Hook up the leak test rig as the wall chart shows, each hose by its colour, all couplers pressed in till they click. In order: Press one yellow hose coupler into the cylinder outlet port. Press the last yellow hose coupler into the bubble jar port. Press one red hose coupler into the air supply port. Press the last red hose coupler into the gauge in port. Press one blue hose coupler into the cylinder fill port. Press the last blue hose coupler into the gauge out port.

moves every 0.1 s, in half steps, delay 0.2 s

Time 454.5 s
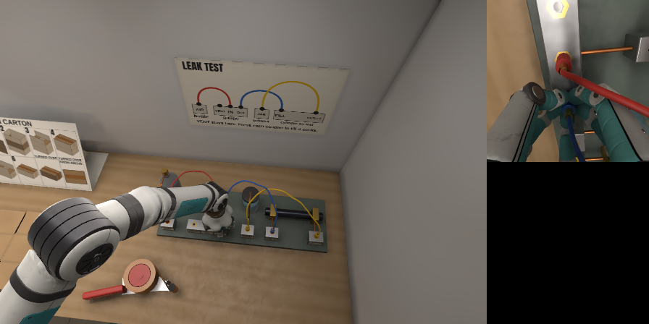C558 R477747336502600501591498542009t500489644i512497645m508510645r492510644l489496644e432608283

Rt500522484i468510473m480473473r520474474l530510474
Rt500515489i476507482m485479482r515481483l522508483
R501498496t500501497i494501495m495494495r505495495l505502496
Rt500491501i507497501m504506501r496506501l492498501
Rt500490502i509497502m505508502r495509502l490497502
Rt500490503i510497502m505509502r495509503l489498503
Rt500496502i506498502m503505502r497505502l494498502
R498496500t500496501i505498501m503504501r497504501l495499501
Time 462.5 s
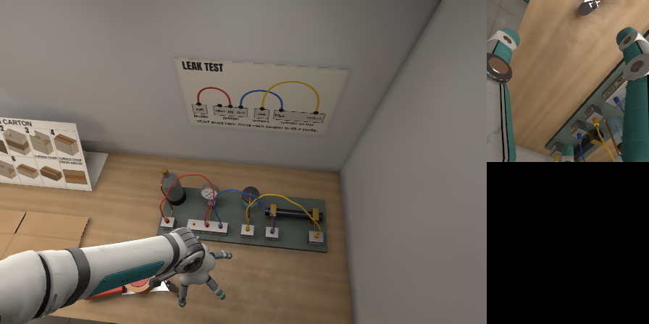C558 R467708290501600502545498589158t500410646i586472646m553573647r447573647l414472647e413569247

hold
hold
hold
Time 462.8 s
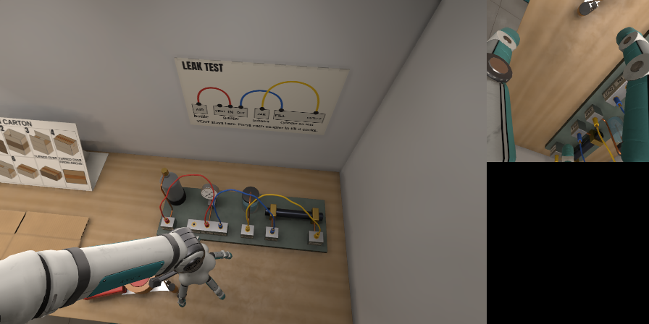C558 R467708290501600502545498589158t500410646i586472646m553573647r447573647l415472647e413569247

done
